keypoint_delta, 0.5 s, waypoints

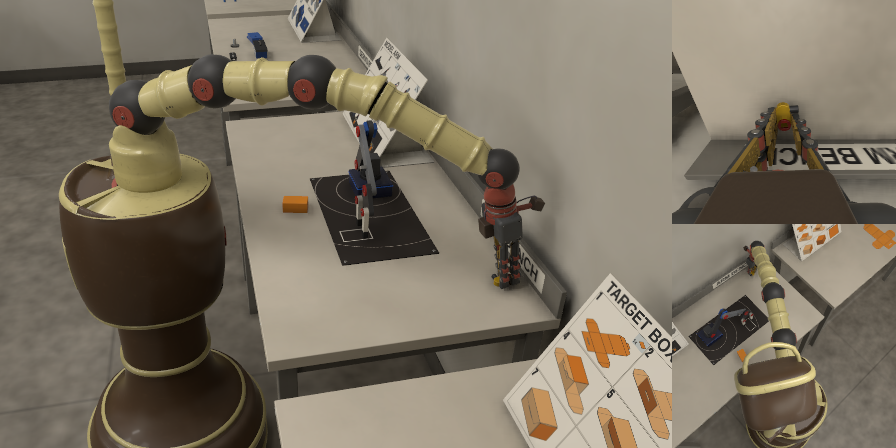R 380 876 1186, 20 98 5, -25 0 97, 22. Base. Camera 901, 0 53 85, 100 0 0

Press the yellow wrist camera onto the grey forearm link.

R420445520521482458518497404 B500500500
